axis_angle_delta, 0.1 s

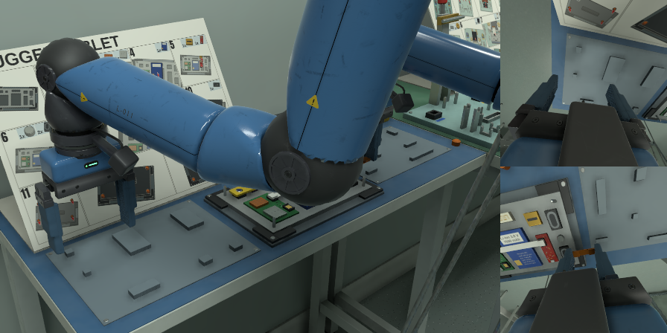R 397 -140 50, 0 -1 -100, 0 -100 1, 41. L 457 349 67, 0 0 -100, -1 -100 0, 94. Base. Camera -173 591 487, 69 -57 -45, -64 -77 0

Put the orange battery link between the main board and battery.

right position: -0.5 6.1 0.4; rotation: 0.96 0.24 0.17 0.3; gripper: 3.1
left position: 0.0 0.0 0.0
base: 0.0 0.0 0.0
